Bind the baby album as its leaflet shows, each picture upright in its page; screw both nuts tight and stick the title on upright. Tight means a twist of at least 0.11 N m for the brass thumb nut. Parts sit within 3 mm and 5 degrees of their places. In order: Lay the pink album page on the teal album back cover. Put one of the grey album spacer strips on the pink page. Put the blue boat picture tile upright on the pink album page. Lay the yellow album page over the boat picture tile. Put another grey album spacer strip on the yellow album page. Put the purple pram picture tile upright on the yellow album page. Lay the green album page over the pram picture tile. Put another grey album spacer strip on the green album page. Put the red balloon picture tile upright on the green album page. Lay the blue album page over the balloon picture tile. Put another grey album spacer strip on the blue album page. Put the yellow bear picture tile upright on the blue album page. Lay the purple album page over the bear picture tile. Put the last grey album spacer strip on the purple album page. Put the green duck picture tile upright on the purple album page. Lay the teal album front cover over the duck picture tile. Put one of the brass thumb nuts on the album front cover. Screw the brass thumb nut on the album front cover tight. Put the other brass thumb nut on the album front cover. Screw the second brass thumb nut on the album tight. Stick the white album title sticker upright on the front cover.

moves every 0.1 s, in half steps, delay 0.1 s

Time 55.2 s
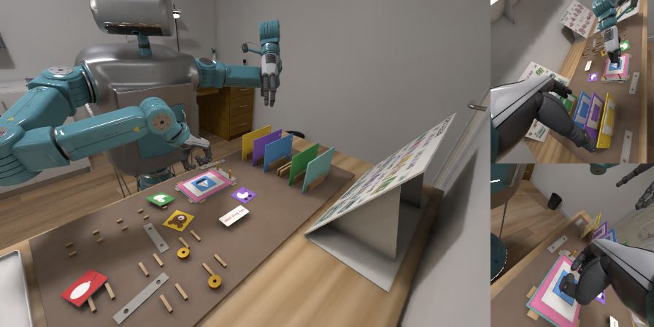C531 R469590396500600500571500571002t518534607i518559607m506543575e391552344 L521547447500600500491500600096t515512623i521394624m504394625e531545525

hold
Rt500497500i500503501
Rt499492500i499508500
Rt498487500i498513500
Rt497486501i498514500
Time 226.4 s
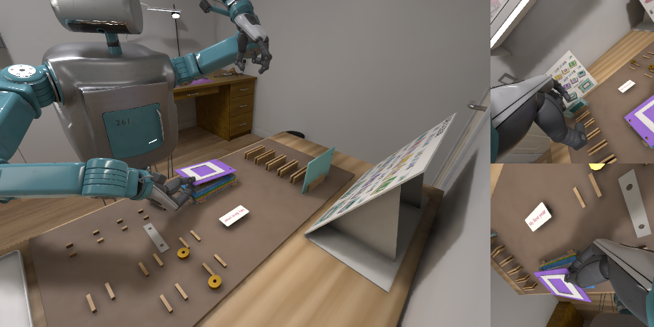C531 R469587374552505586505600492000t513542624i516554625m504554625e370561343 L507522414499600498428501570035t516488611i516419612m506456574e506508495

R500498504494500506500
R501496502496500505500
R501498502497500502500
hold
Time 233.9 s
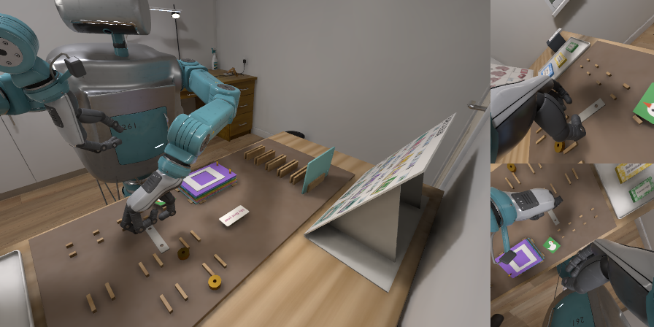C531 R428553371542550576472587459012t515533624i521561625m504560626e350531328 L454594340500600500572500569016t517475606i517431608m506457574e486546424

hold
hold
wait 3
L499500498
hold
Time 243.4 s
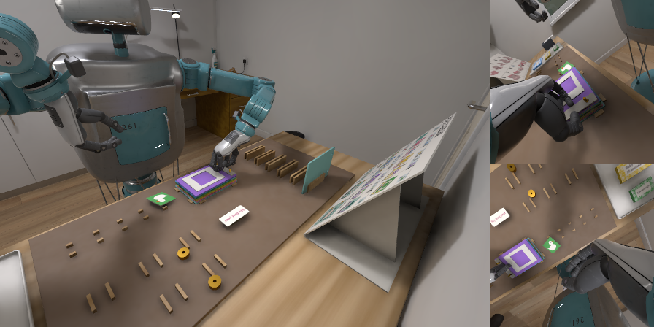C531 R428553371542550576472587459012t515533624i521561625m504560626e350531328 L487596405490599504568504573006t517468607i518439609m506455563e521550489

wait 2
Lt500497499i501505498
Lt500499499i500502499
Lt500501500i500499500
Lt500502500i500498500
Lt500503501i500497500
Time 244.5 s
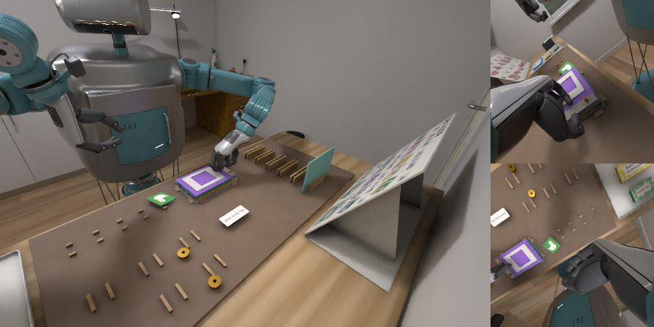C531 R428553371542550576472587459012t515533624i521561625m504560626e350531328 L487596405490599504568504573013t517473607i517433608m506456566e521550489

Lm500500505
L500498500
L500486500
L500472500m500500501
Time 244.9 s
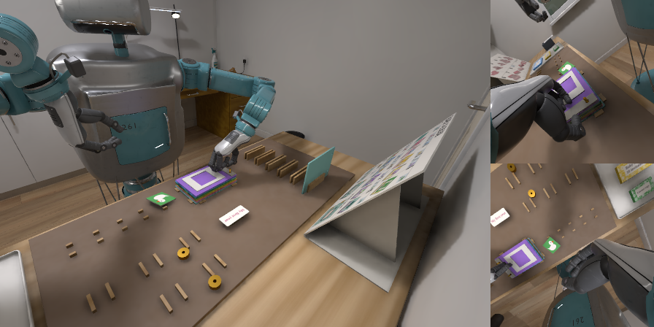C531 R428553371542550576472587459012t515533624i521561625m504560626e350531328 L487596405490599504568504573016t517475607i517431608m506457573e521550489

L500460500
L500456500
L500470500
hold
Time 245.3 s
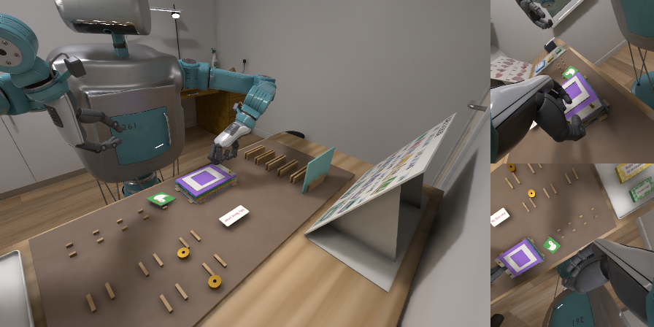C531 R428553371542550576472587459012t515533624i521561625m504560626e350531328 L487588405490599504568504573016t517475607i517431608m506457574e521547489

hold
hold
R488496489 L500490500t500505500i500495500
R476492477 L500482500t499510502i499489502
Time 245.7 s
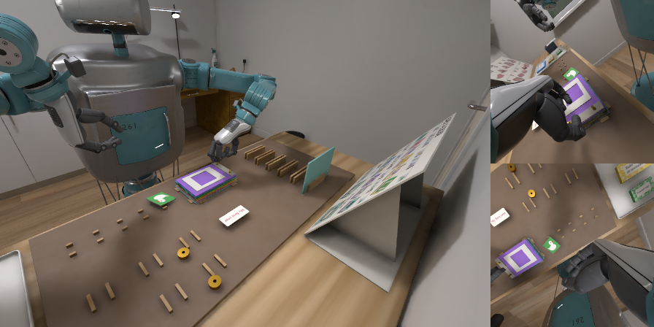C531 R428552371542550576472587459012t515533624i521561625m504560626e350531328 L487587405490599504568504573016t517475607i517431608m506457574e521547489

R462496465 L500484500t498511504i498488504e502486499
R457502458
R462504462 Lt499504502
R474504474 Lt500502501
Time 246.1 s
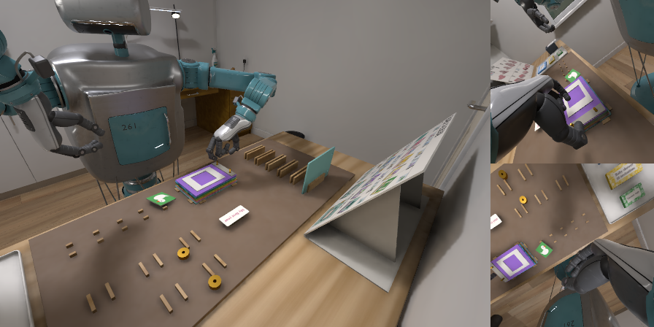C531 R420552363542550576472587459012t515533624i521561625m504560626e341532330 L487585405490599504568504573033t515486610i515419612m506457574e522545489

R484504486
R495502496
R500500500
hold
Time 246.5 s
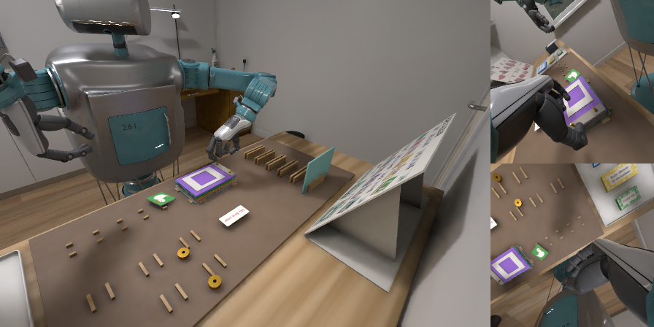C531 R418553360542550576472587459012t515533624i521561625m504560626e337533331 L487585405490599504568504573035t515488611i515419612m506457574e522545489

hold
L498502497500504500500
L495502492499508498500
L491504482501516497500
L485506472501524497500e497496446
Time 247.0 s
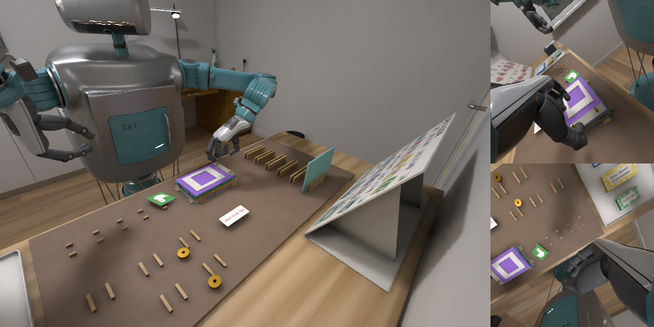C531 R418552360542550576472587459012t515533624i521561625m504560626e337533331 L487585404491599504571504570035t515488611i515419612m506457574e522545487

L477506463501532497500e493492432
L470506455500540496500e486490417
L461506449500546496500e478490405
L453506447500552496500e470488399
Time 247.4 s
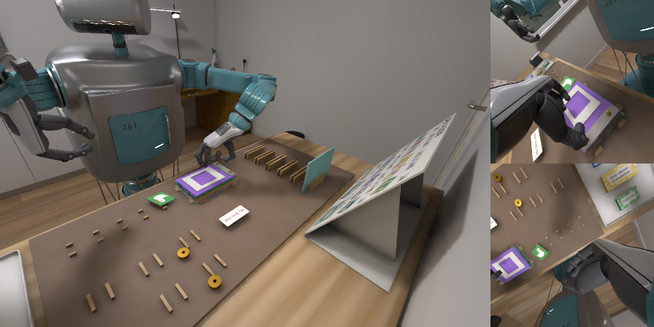C531 R418552360542550576472587459012t515533624i521561625m504560626e337532331 L481586395494600506587502549035t515488611i515419612m506457574e520544473

L447504446497556495500e460484395
L441502447497558495500e450480397
L436498450496558498500e440478401
L432496455496556500500e433478408
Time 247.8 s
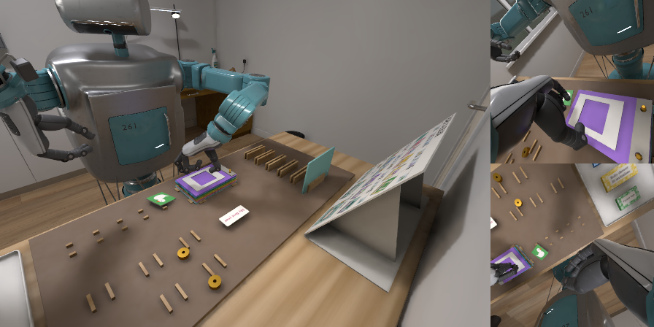C531 R418552360542550576472587459012t515533624i521561625m504560626e337533331 L470587384500600506600499509035t515488611i515419612m506457574e512541451

L432494460496554500500e430478419
L434494466496550500500e429480429
L440494472496544500500e432482441
L446492477494538501500e438484454
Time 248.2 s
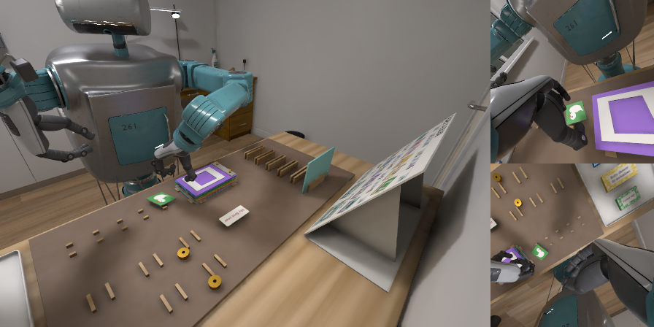C531 R418553360542550576472587459012t515533624i521561625m504560626e337533331 L456586375501600503596500471035t515488611i515419612m506457574e497537432

L454494484497530502500e447488465
L466496491497522502500e464490476
L480498494498514501500
hold
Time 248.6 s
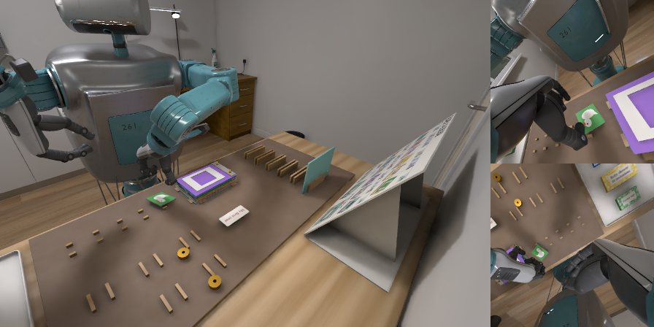C531 R418553360542550576472587459012t515533624i521561625m504560626e337533331 L447585372500600500587500451035t515488611i515419612m506457574e486534424

L497500499
hold
hold
L500518500
L501540502500498500500e506534501
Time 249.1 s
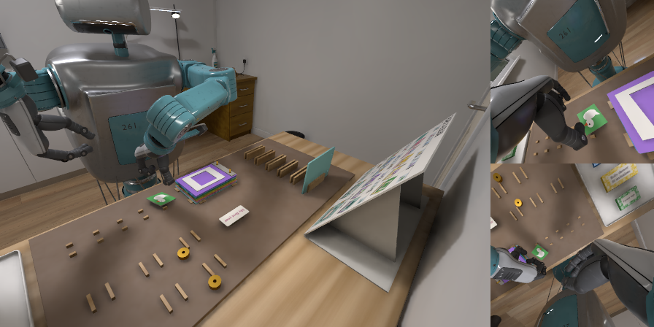C531 R418552360542550576472587459012t515533624i521561625m504560626e337533331 L446585372500600500587500450035t515488611i515419612m506457574e485534423

L501554502
L501556502500498500500
L498548501
L498540501498498501500
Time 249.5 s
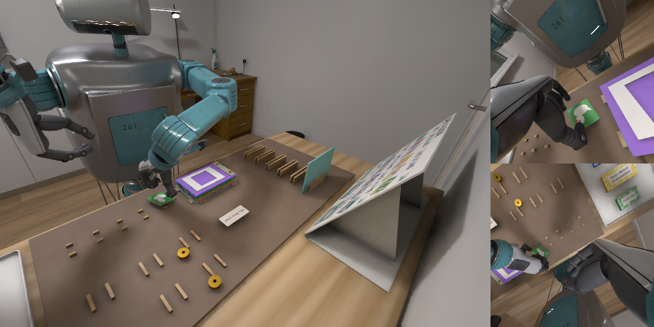C531 R418552360542550576472587459012t515533624i521561625m504560626e337533331 L446596372500600500587500451035t515488611i515419612m506457574e485541423

L500530500
L503522501
L500510500
hold
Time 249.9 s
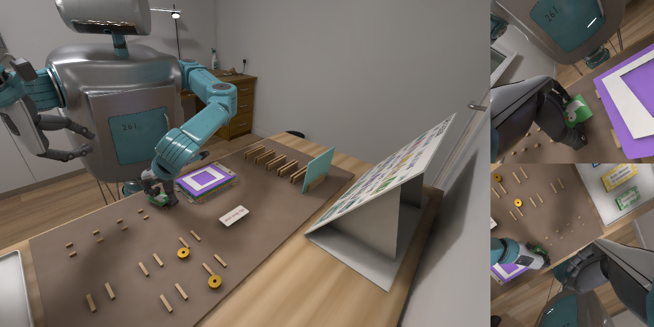C531 R418552360542550576472587459012t515533624i521561625m504560626e337533331 L446602372499600500588500452035t515488611i515419612m506457574e485545424

hold
hold
hold
L498502501t500499500
hold
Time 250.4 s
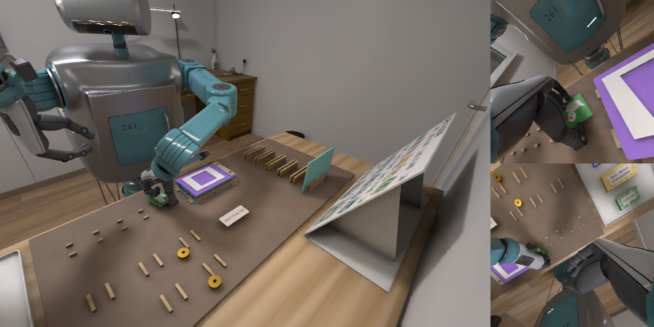C531 R418552360542550576472587459012t515533624i521561625m504560626e337533331 L446602372499600500588500452035t515488611i515418612m506457574e485545424

hold
hold
Li500502498
Li501505496
Lt500499500i500501500
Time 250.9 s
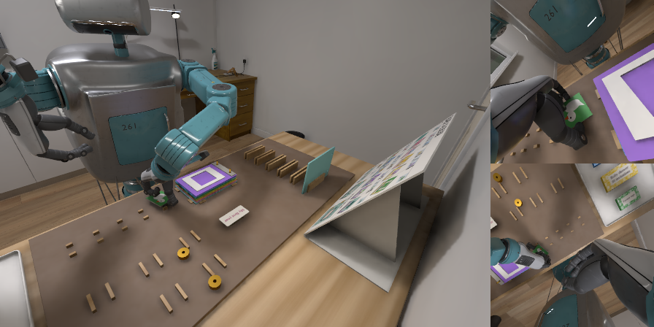C531 R418552360542550576472587459012t515533624i521561625m504560626e337533331 L446602372499600500588500452035t515488611i515419611m506457574e485545424

Lt500496499i500502501m500500499
Lt500493499i500504502m500500497
Lt500493499i501507499
Lt500495499i501505499m500500497
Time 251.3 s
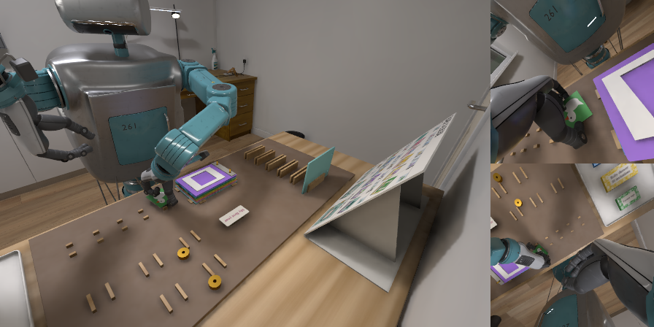C531 R418552360542550576472587459012t515533624i521561625m504560626e337533331 L446602372499600500588500452030t515485610i515422611m506457573e485545424

Lm500500497
Li500501499m500500497
Lt501494496i501505496m500500497
Lm500500497
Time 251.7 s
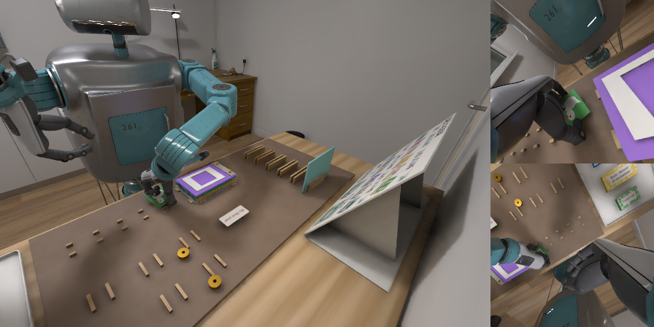C531 R418552360542550576472587459012t515533624i521561625m504560626e337533331 L446602372499600500588500452024t515481610i516426610m506457569e485545424

L500494500m500500497
L500488500t501495498i501504499m500500497
L500484500t501495498i501504499
L500484500m500499498
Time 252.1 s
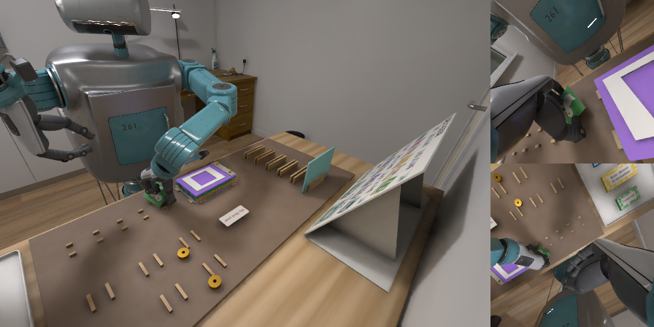C531 R418552360542550576472587459012t515533624i521561625m504560626e337533331 L446601372499600500588500452018t516476606i517430607m506457565e485545424

L500478500t500496499i500504499
L500474500
L500478500t500497500i500504500m500499499
Lt500497500
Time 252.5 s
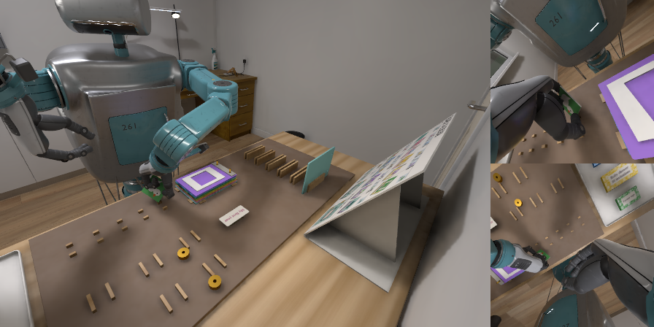C531 R418552360542550576472587459012t515533624i521561625m504560626e337533331 L446596372499600500588500452013t517473605i518433606m507456563e486543424

Lt501496499i501504499
Lt501495499i501505499
hold
L500502500t500495499
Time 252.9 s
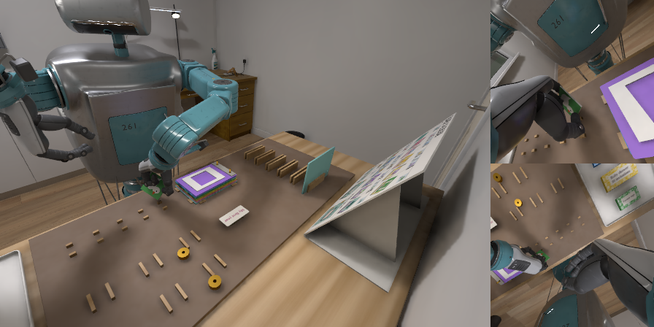C531 R418552360542550576472587459012t515533624i521561625m504560626e337533331 L446595372499600500588500452011t517471606i518435607m507455562e486542424

L502516499i500505498
L502528499502500499500
L502526499t501495498
L500520500
